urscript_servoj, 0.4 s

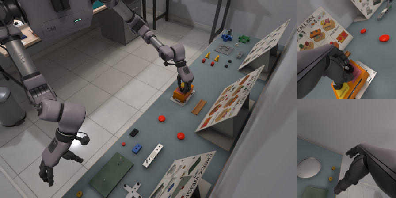R joints 28 1 97 141 111 -110, 562 -288 1039, 11 -1 -99, 5 -100 2, 96, tips 15 -12 123, 26 105 124, 5 106 125, -16 106 122, -40 102 103. L joints -13 39 102 38 -49 0, 424 449 889, 0 -1 -100, -99 13 0, 34, tips 16 -23 124, 23 -72 125, 5 -72 126, -12 -41 60, -27 -39 55. Torso joints 576. Base. Camera 988 -228 1720, -55 41 -73, 62 79 -2
servoj([0.4877, 0.0226, 1.7009, 2.4526, 1.9404, -1.9283]) # right
rq_move(0) # right
set_thumb([0.015, -0.012, 0.123]) # right
set_index([0.026, 0.105, 0.124]) # right
set_middle([0.005, 0.106, 0.125]) # right
set_ring([-0.016, 0.106, 0.122]) # right
set_little([-0.040, 0.102, 0.103]) # right
servoj([-0.2287, 0.6734, 1.7755, 0.6677, -0.8575, 0.0008]) # left
rq_move(164) # left
set_thumb([0.016, -0.023, 0.124]) # left
set_index([0.023, -0.072, 0.125]) # left
set_middle([0.005, -0.072, 0.126]) # left
set_ring([-0.012, -0.041, 0.060]) # left
set_little([-0.027, -0.039, 0.055]) # left
set_torso([0.576])
set_base([0.000, 0.000, 0.0000])

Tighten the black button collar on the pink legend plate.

servoj([0.4879, 0.0206, 1.7000, 2.4503, 1.9391, -1.9280]) # right
servoj([-0.1271, 0.3439, 1.7409, -0.1613, -1.1846, 0.9538]) # left
set_thumb([0.015, -0.023, 0.124]) # left
set_index([0.022, -0.072, 0.125]) # left
set_middle([0.005, -0.071, 0.126]) # left
set_ring([-0.012, -0.040, 0.065]) # left
set_little([-0.027, -0.038, 0.058]) # left
